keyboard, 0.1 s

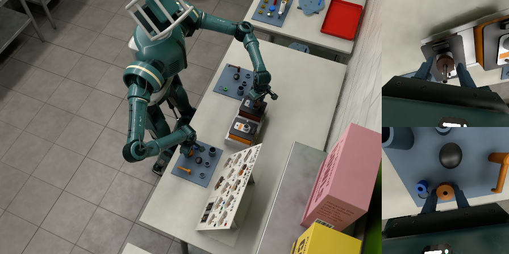R -40 1655 833, 0 100 0, -40 0 -92, 39. L 315 1520 1049, 0 100 1, -82 0 -58, 59. Base. Camera 1679, -1 86 51, 100 2 0

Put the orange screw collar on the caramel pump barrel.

R> r6 s1 x38 L> r6
